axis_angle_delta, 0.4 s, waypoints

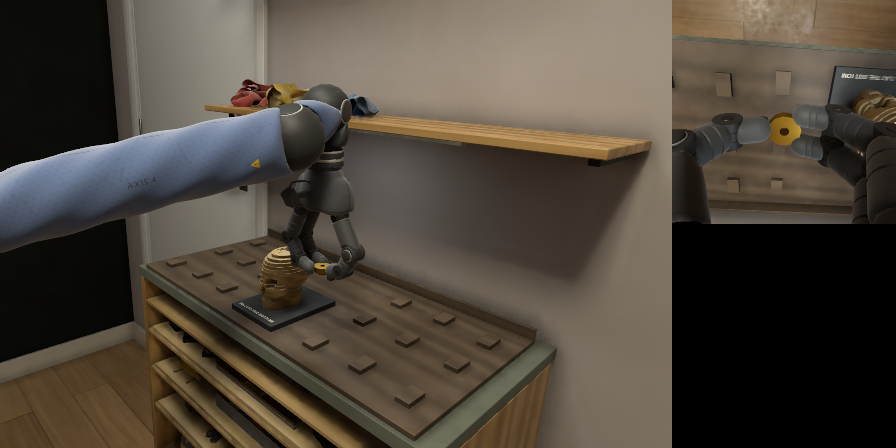R 830 -569 140, 2 -1 -100, 26 97 0, 18, tips 0 -23 159, 15 17 160, -15 17 160. Base. Camera 193 -950 441, 84 47 -28, 50 -86 4

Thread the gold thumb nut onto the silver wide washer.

position: 4.9 6.3 3.2; rotation: 0.86 0.29 0.43 0.2; gripper: 0.3; thumb: 0.0 0.4 -0.3; index: 0.0 -0.3 -0.1; middle: 0.0 -0.5 -0.2
base: 0.0 0.0 0.0
